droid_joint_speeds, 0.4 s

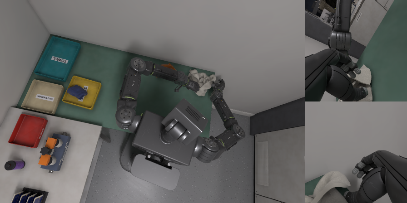R joints 48 45 -73 78 -9 -40 142, 675 -285 19, 63 37 -68, 64 -75 18, 36, tips 12 15 104, 18 64 105, 3 64 105, -10 64 102, -23 66 92. L joints 82 18 -106 91 83 -21 -21, 498 -113 76, 26 -20 -94, 3 98 -20, 28, tips 12 -19 104, 18 -59 105, 3 -60 105, -11 -60 102, -24 -62 91. Torso joints 710. Base. Camera -81 108 1213, 32 1 -95, 36 -93 11

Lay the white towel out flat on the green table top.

[0.04, -0.12, 0.03, -0.16, 0.02, 0.00, -0.02, 0.55, 0.000, 0.000, 0.000, 0.000, 0.000, 0.000, 0.000, 0.000, 0.000, 0.000, 0.000, 0.000, 0.000, 0.000, 0.000, 0.00, 0.00, 0.00, 0.00, 0.00, 0.00, 0.00, 0.66, 0.000, 0.000, 0.000, 0.000, 0.000, 0.000, 0.000, 0.000, 0.000, 0.000, 0.000, 0.000, 0.000, 0.000, 0.000, 0.000, 0.000, 0.000, 0.000]
